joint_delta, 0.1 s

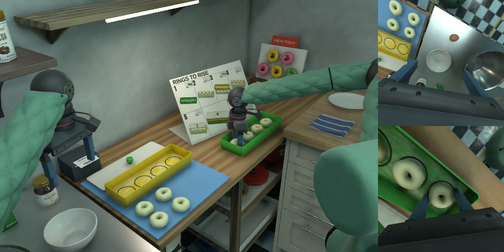R joints 7 110 -20 108 106 -72 -26, 569 -699 28, 0 0 -100, -61 79 1, 59. L joints 98 23 -67 94 99 -115 75, 740 -8 296, 0 0 -100, 0 100 0, 110. Torso joints 517. Base. Camera 159 413 759, 44 -76 -48, -88 -48 -4

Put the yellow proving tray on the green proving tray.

R503502495503497504502508 B500500500
